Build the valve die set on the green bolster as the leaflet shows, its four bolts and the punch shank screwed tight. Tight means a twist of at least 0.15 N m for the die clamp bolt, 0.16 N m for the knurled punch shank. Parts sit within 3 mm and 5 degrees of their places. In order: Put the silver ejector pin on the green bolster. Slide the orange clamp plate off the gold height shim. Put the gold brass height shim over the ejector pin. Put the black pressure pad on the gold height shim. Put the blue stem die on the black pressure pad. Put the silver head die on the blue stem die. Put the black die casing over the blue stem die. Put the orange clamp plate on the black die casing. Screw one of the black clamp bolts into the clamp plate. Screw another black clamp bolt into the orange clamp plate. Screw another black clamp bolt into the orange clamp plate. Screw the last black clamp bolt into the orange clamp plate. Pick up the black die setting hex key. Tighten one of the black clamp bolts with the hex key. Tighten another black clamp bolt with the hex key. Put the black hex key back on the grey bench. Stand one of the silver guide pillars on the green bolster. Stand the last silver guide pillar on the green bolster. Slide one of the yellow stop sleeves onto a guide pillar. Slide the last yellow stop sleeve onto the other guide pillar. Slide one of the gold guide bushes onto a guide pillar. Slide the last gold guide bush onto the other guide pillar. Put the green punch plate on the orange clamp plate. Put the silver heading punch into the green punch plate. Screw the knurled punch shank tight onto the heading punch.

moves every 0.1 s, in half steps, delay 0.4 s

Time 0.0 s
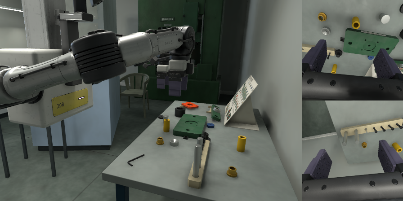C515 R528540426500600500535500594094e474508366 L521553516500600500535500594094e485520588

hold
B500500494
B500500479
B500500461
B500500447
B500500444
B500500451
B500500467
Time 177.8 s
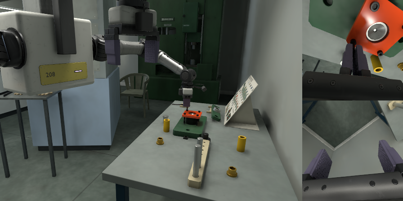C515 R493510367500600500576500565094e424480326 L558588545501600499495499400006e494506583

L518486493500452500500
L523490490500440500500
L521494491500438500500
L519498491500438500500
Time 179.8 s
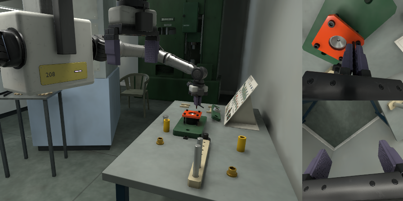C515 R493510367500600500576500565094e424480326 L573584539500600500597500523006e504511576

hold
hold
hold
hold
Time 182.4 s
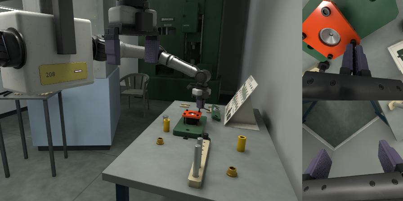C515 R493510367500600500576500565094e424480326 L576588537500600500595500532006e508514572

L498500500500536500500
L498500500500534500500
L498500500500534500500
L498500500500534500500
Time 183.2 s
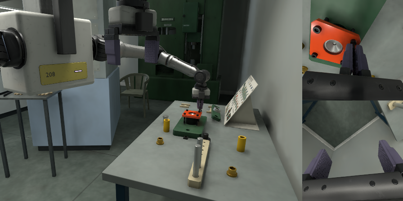C515 R493510367500600500576500565094e424480326 L576588537500600500599500483006e507514572

L498500502500536500500
L498500502500536500500
L498500502500536500500
L498500502500536500500
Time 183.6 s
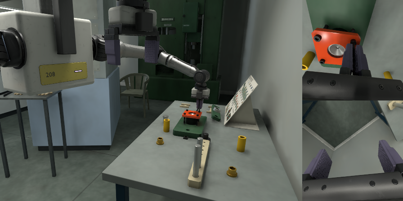C515 R493510367500600500576500565094e424480326 L575588538500600500591500459006e507514573

L498500502500538500500
L498500502500536500500
L498500502500528500500
L500500500500488500500
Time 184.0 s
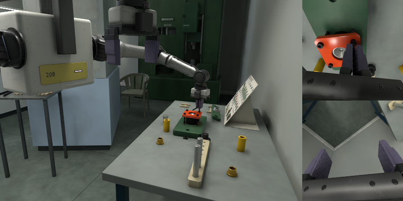C515 R493510367500600500576500565094e424480326 L575588538500600500578500437006e507514573

hold
hold
hold
hold
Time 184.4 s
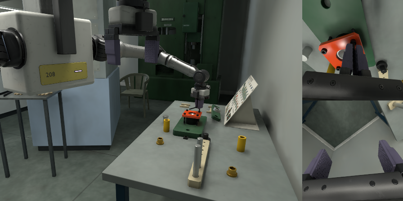C515 R493510367500600500576500565094e424480326 L575588538500600500562500421006e506513573

L500500500500510500500
L500500500500518500500
L500500500500514500500
hold
hold
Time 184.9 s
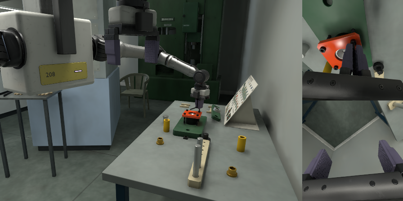C515 R493510367500600500576500565094e424480326 L575588538500600500569500427006e506514573

L500500500500512500500
L500500502500520500500
L500500502500518500500
hold
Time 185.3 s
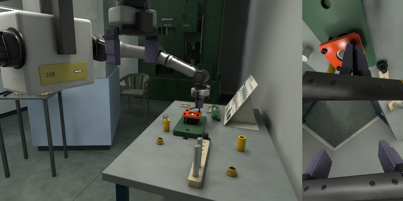C515 R493510367500600500576500565094e424480326 L575588538500600500562500422006e506514573

hold
L500500500498488498500
L500498498498474500500
L500498498500478500500
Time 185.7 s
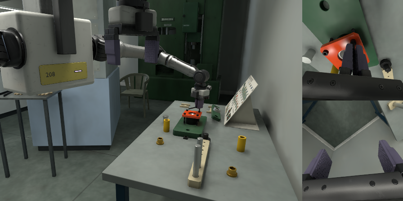C515 R493510367500600500576500565094e424480326 L575588538500600501556500417006e506514573

L500498500502488500500
L500494500500494500500
L496488500500494500500
L484484493500482500500
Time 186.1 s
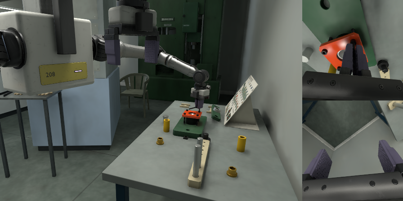C515 R493510367500600500576500565094e424480326 L575588538500600500565500424006e506514573

L473486486500466500500
L467490482500452502500
L465494482500444502500
L465496482500442500500
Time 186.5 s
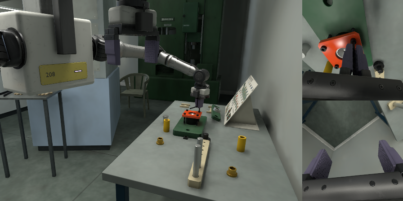C515 R493510367500600500576500565094e424480326 L574586538501600500569500428006e505513574

L467498482500444500500
L469500484500442500500
L469500484500442500500
L467502482500442500500
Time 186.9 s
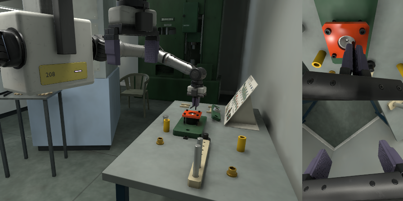C515 R493510367500600500576500565094e424480326 L567584534500600500590500457006e502511577

L465504482500444500500
L467508482500450500500
L469510484500460500500
L481508489498478502500
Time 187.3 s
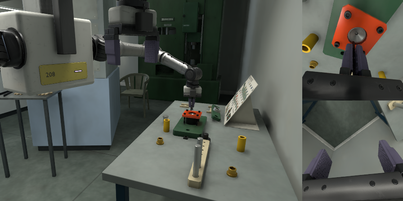C515 R493510367500600500576500565094e424480326 L560584530500600501600500498006e500509579

L492502495498492502500
L500498500500498500500
hold
L502500500
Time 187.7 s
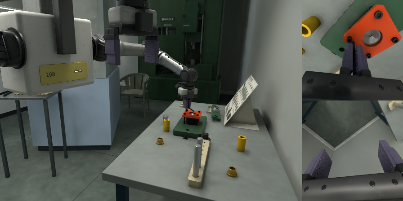C515 R493510367500600500576500565094e424480326 L553586527500600501595500531006e499509579

hold
hold
L500502502
L498504502
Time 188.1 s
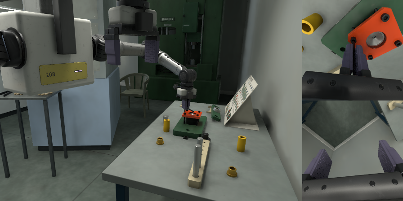C515 R493510367500600500576500565094e424480326 L553586527500600500595500532006e499509580

L498504500
L500504500
L502506500
L500508500
L500506500
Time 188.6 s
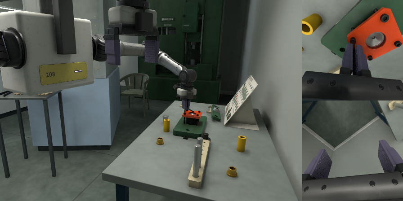C515 R493510367500600500576500565094e424480326 L553586527500600500595500532006e499509580

L500506500
L500498500
hold
hold
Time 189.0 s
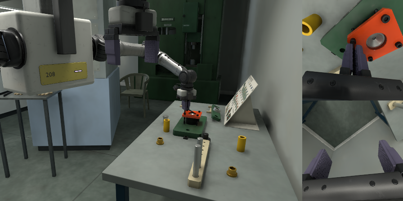C515 R493510367500600500576500565094e424480326 L553587527500600500595500532006e499509579

hold
hold
hold
L502500500
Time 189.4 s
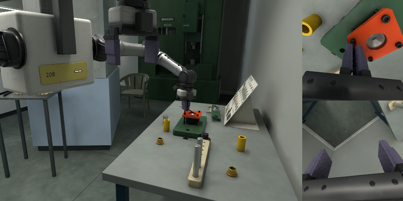C515 R493510367500600500576500565094e424480326 L553587527500600500595500532006e499509579

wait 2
L502500502
L500500502
hold
L498500502
L498500500
hold
L498500498
hold
L500500496
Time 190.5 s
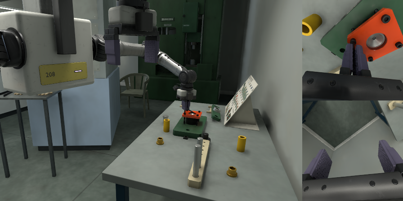C515 R493510367500600500576500565094e424480326 L553587527500600500595500532006e499509579

hold
L502500498500498500500
L502502500498490500500
L502502500498486500500
L500504500500504500500
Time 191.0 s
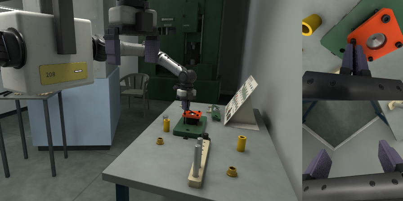C515 R493510367500600500576500565094e424480326 L553587527500600501595500532006e499509579

L498504500500526498500
L498504500500524498500
L500500500
hold
